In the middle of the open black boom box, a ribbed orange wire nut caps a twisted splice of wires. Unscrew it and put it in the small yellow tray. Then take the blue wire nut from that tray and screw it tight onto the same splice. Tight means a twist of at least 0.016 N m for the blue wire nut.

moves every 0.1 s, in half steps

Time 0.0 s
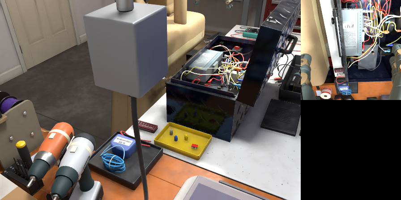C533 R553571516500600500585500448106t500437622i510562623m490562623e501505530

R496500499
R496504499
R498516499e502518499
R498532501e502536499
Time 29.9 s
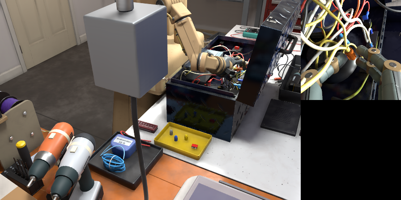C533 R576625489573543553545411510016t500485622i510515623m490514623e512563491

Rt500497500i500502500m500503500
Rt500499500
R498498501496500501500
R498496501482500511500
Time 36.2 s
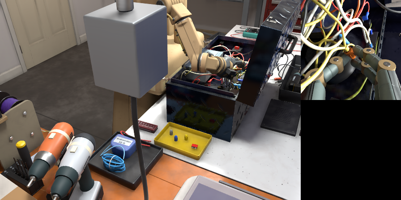C533 R577625489573543553544411511001t500491622i510508624m490506623e512564491

Rt500499499i500500499m500504500
Rt500493500i500506499m500509501
Rt500492500i500507499m500510501
Rt500492500i500508499
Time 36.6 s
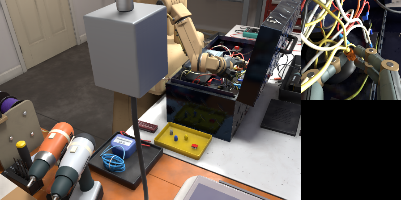C533 R577625489573543553544411511011t500487622i510512623m490512623e512564491

Rt500496500i500504500
hold
hold
R498498501491500507500
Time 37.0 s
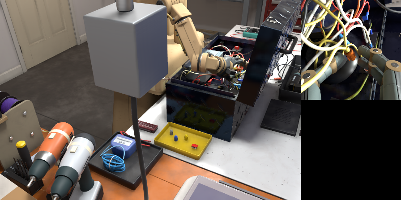C533 R577625489573543553544411511019t500483622i510516623m490516623e512564491

R498496501474500518500
R499494502461502525500
R499492504458502526500
R499494504458502526500
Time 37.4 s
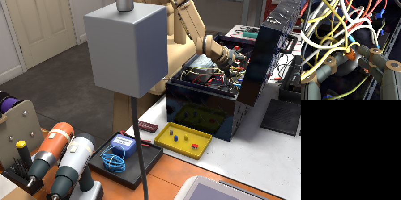C533 R577625490565566539557424532019t500483622i510516623m490516623e513552498

R499494504458502526500
R497494505458502528500
R499496502456502529500
R499496502456502527500
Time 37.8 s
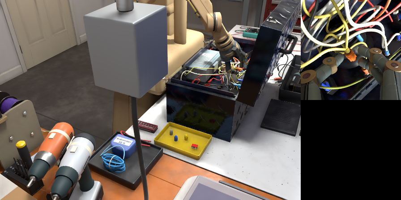C533 R577624490549586512571452551019t500483622i510516623m490516623e515542509

R499496504458502526500
R500496506460502526500
R502498506460502526500
R501498504458502526500
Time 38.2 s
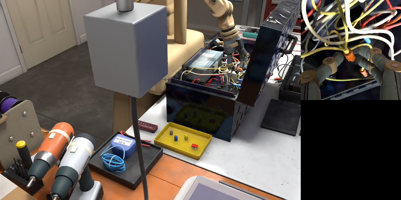C533 R577624491532593483578484561019t500483622i510516623m490516623e518540518

R499498502456504527500
R498498501464504520500
R499498498482502509500
hold
